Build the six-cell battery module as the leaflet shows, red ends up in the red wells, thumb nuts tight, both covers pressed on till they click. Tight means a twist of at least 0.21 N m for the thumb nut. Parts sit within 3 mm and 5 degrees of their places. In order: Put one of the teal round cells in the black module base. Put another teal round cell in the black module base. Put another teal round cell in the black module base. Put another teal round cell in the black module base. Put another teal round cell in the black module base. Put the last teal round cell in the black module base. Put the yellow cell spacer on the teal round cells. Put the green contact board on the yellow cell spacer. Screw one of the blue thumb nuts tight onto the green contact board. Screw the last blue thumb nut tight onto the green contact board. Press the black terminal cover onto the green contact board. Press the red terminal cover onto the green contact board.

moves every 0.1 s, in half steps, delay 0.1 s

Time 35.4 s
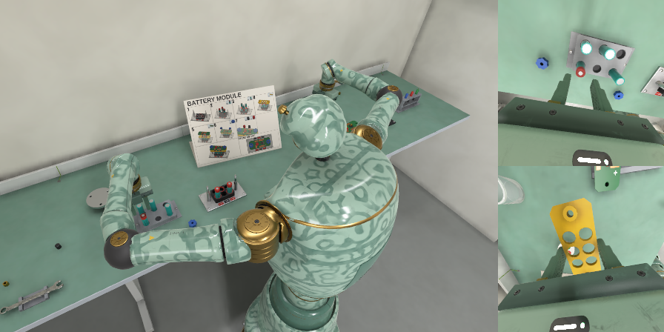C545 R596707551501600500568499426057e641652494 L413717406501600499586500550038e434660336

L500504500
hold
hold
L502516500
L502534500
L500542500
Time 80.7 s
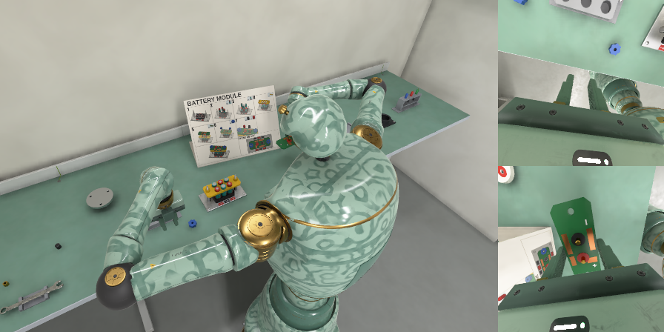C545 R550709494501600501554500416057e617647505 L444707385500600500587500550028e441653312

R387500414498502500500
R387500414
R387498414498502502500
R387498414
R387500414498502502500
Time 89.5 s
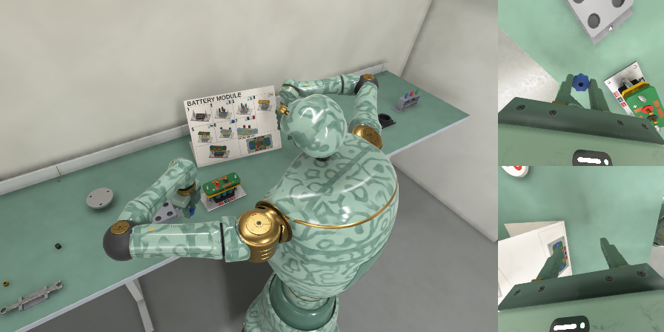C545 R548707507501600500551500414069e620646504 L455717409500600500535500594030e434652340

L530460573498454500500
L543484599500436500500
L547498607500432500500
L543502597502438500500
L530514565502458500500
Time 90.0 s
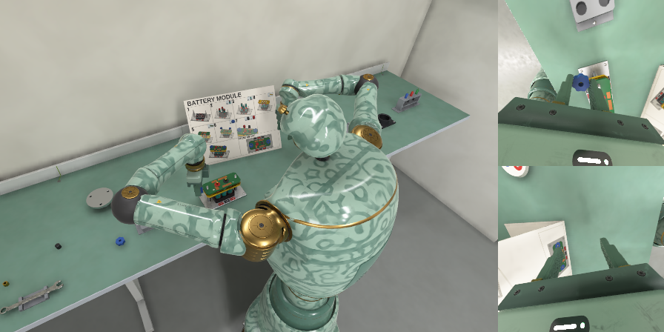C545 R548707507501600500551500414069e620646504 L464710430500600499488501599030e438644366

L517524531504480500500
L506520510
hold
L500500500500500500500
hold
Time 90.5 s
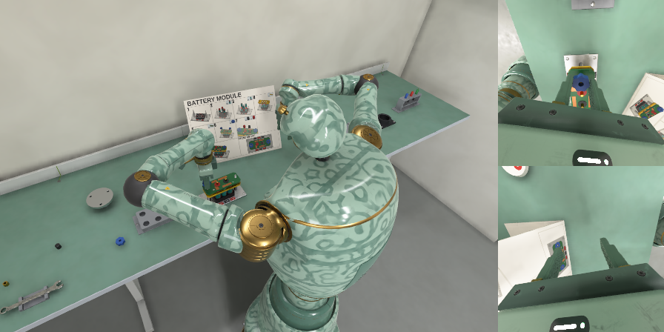C545 R548707507501600500551500414069e620646504 L467714437500600500474500597030e439645371

hold
L500504500
L500508500
L500510500
L500508500
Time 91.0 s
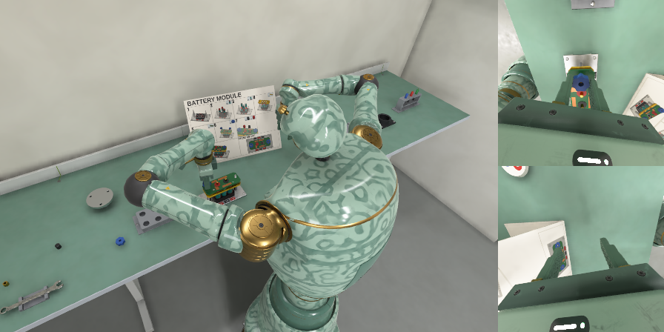C545 R548707507501600500551500414069e620646504 L467715437500600500474500597030e439646371

L502508498
L502508498
L502510498
L500512500
hold
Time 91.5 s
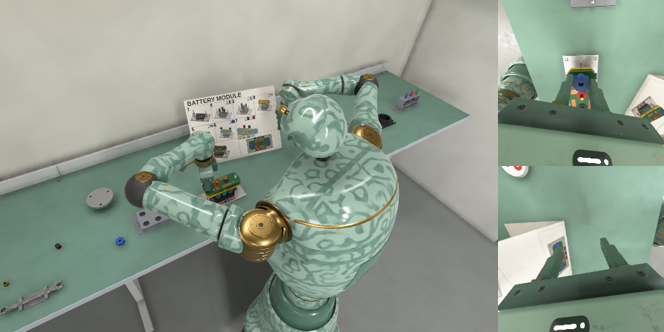C545 R548707507501600500551500414069e620646504 L467717437500600500474500597030e439647371

L500502498
hold
hold
L500502498500524500500
L500502498500570500500
L500502498500604500500
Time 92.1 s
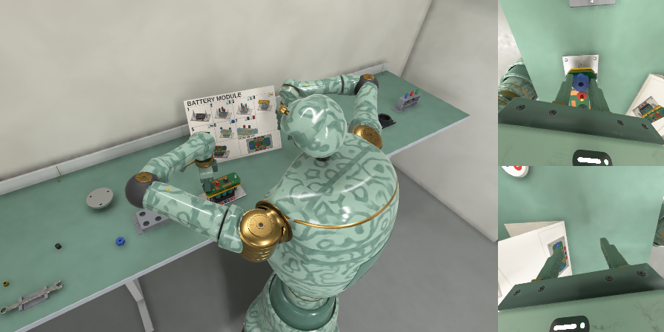C545 R548707507501600500551500414069e620646504 L467718437500600500486500599030e439649371

L500500498500614500500
L500500498500616500500
L500500498500618500500
L500500498500616500500
L500500498500616500500
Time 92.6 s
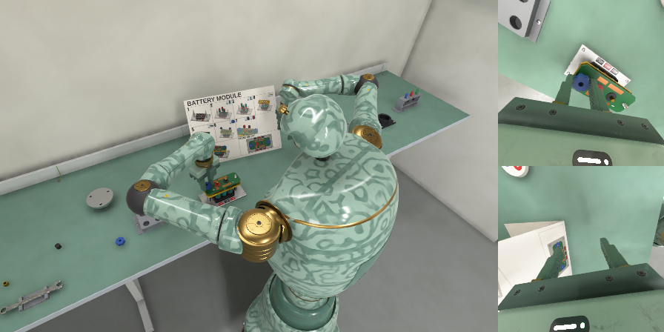C545 R548707507501600500551500414069e620646504 L468718437500600500578500563030e438656370

L500500498500614500500
L500502498500616500500
L500502498500616500500
L500500498500616500500
L500500498500616500500
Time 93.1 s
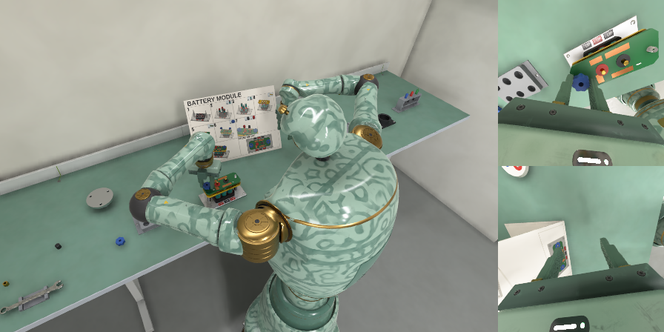C545 R548707507501600500551500414069e620646504 L468718436500600500594500465030e438664370

L500500498500616500500
L500502498500616500500
L500502498500616500500
L500500498500616500500
L500500498500614500500
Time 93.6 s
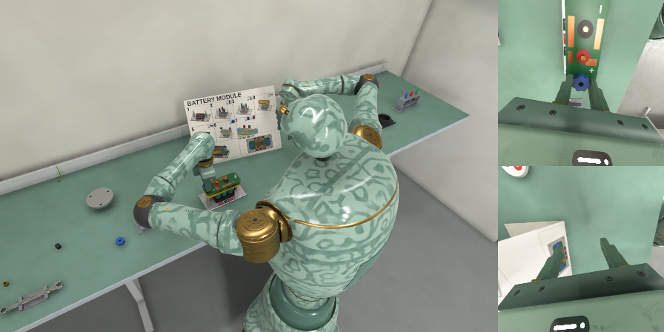C545 R548707507501600500551500414069e620646504 L468718435500600500516500401030e439671370

L500502498500614500500
L500500498500616500500
L500500498500616500500
L500502498500616500500
L500502498500616500500
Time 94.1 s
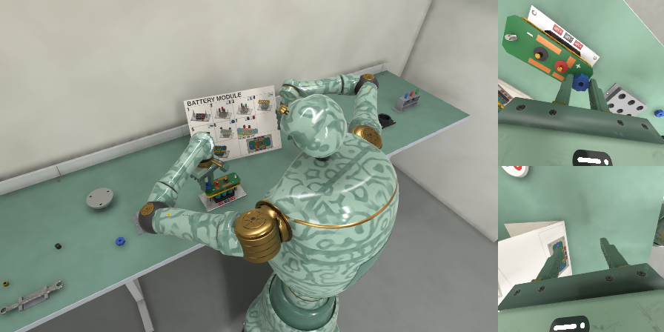C545 R548707507501600500551500414069e620646504 L467718436500600500423500436030e441678370

L500500498500616500500
L500500498500614500500
L500500498500616500500
L500502498500616500500
L500500498500614500500
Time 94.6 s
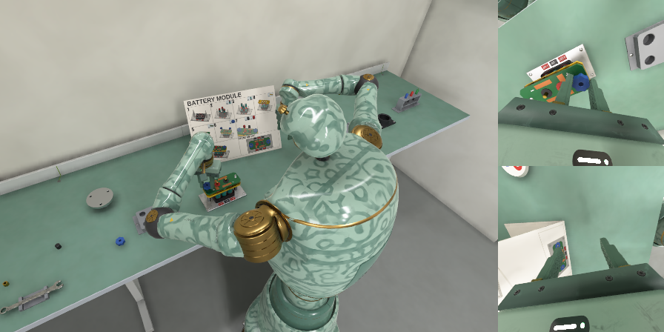C545 R548707507501600500551500414069e620646504 L466718437500600500406500534030e444685371

L500500498500590500514
L500500498500546500509
hold
hold
L502500500500474500500
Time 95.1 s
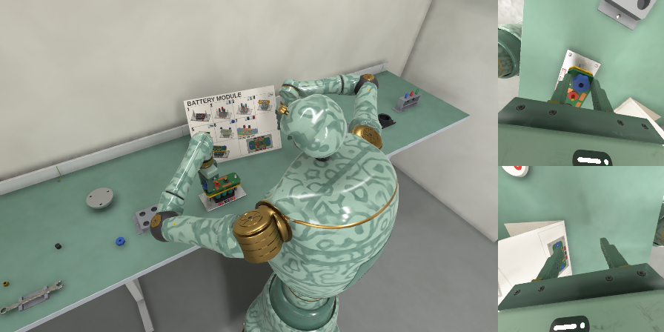C545 R548707507501600500551500414069e620646504 L467718437500600500435500576039e446688371

L500500500500430500500
L500498500500398500500
L500498500500386500500
L502498498500384500500
L500498498500384500500
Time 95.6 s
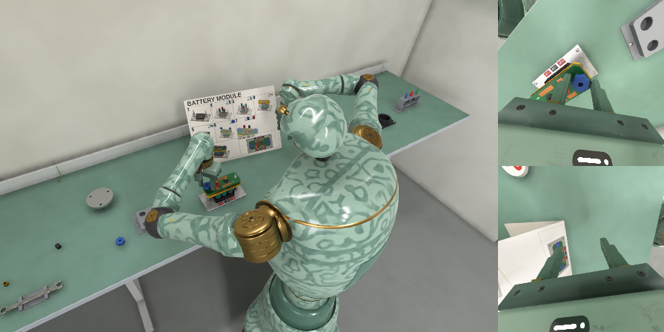C545 R548707507501600500551500414069e620646504 L466718436500600500401500513039e442680370

L500498498500384500500
L500498500500386500500
L500498500500386500500
L500498500500384500500
L502500498500384500500
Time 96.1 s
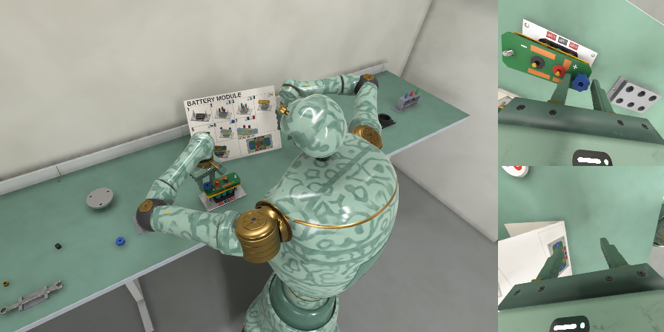C545 R548707507501600500551500414069e620646504 L467718435500600500439500421039e439670370

L502500498500384500500
L500498500500386500500
L500498500500386500500
L500498500500386500500
L500498498500386500500
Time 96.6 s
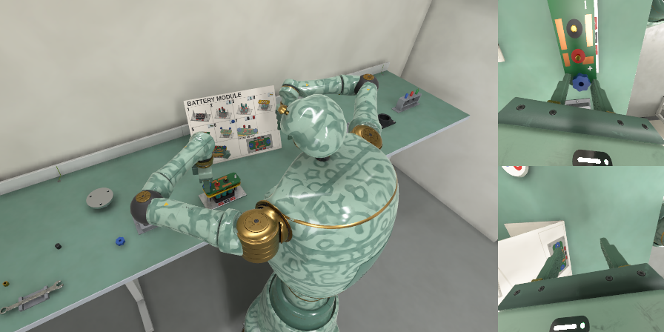C545 R548707507501600500551500414069e620646504 L468718435500600500537500407039e438661370

L500498500500384500500
L502498500500384500500
L502498500500386500500
L502498498500386500500
L500500498500384500500
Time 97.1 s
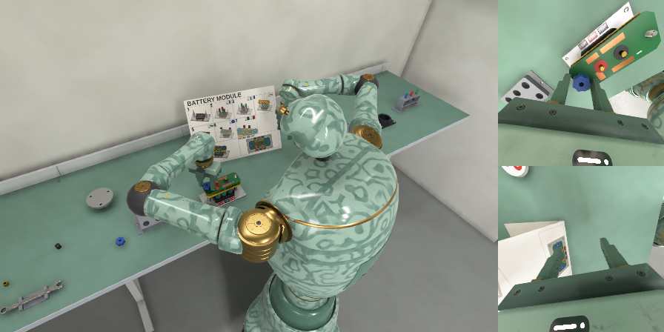C545 R548707507501600500551500414069e620646504 L468718436500600500599500485039e438653371

L500500498500384500500
L500498498500384500500
L500498500500384500500
L502498500500386500500
L502498500502386500500
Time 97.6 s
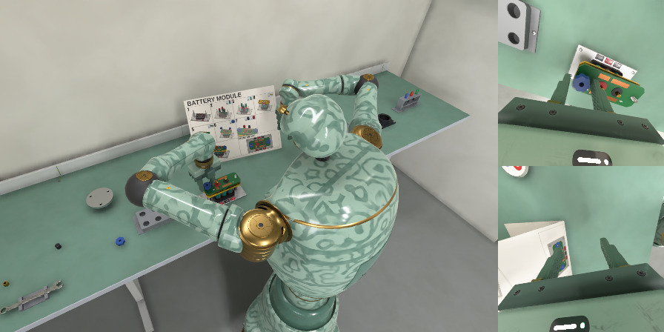C545 R548707507501600500551500414069e620646504 L468718437500600499562500578039e440644372

L500498498502386500500
L500498498500384500500
L500498500500408500479
L502500500500454500500
L500500498500488500500
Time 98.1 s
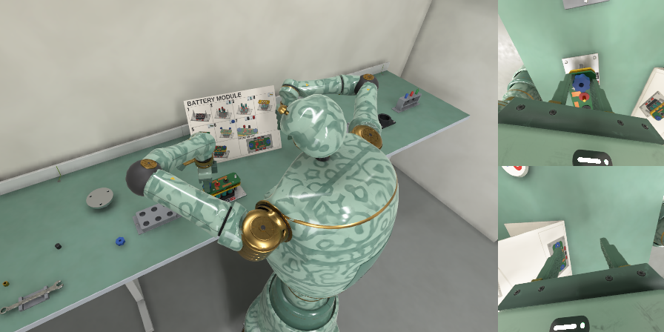C545 R548707507501600500551500414069e620646504 L467718437500600500476500597030e442637374

hold
hold
hold
L500502498
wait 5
L500502498500546500500
L500502498500592500500
L500502498500614500500
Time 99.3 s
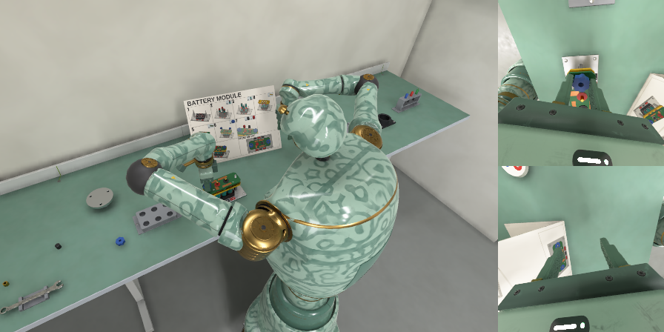C545 R548707507501600500551500414069e620646504 L467718437500600500495500600030e441640373

L500502498500618500500
L500500498500618500500
L500500498500618500500
L500500498500618500500
L500500498500616500500
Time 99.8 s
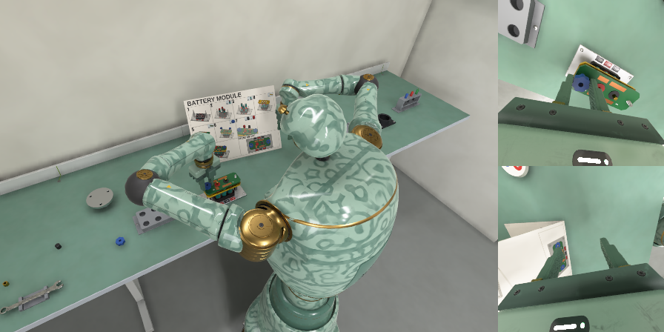C545 R548707507501600500551500414069e620646504 L468718437500600500584500555030e439648371

L500500498500616500500
L500500498500616500500
L500500498500616500500
L500500498500616500500
L500500498500614500500
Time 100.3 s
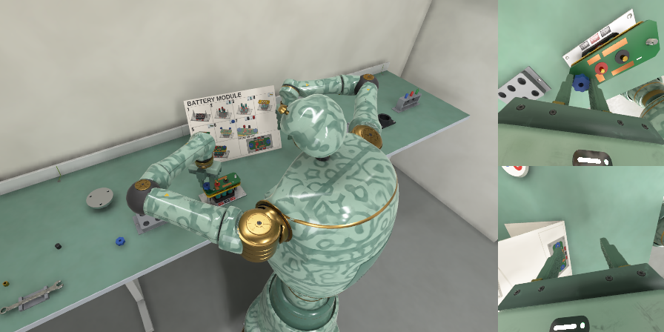C545 R548707507501600500551500414069e620646504 L468718436500600500589500455030e438656370

L500500498500614500500
L500500498500616500500
L498500498500616500500
L498500498500616500500
L500500498500616500500e504536498
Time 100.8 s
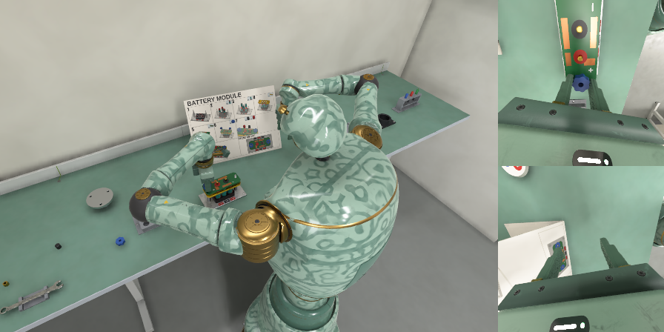C545 R548707507501600500551500414069e620646504 L468718435500600500506500400030e438664370

L500500498500616500500
L500500498500616500500
L500500498500616500500
L500500498500614500500
L500500498500614500500
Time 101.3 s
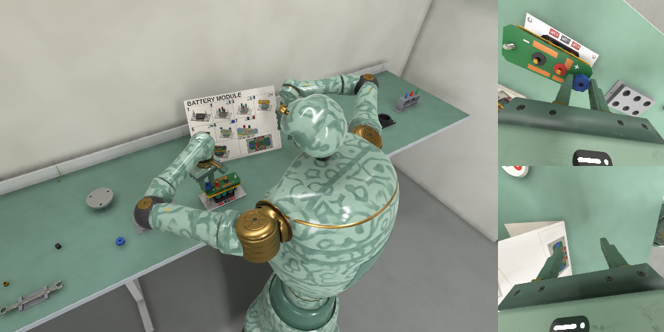C545 R548707507501600500551500414069e620646504 L467718436500600500417500444030e440672370

L500500498500616500500e510538502
L500500498500616500500
L500500498500614500500
L500500498500614500500
L500500500500608500514
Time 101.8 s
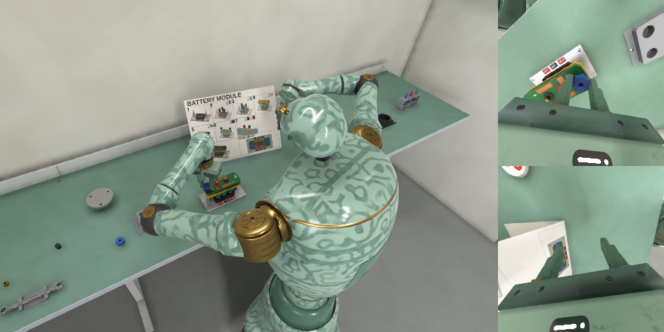C545 R548707507501600500551500414069e620646504 L466718437500600500410500543030e442681370

L500500500500570500509
hold
L502498498500504500500
L502498500500492500500
L500498500500454500500e496492498
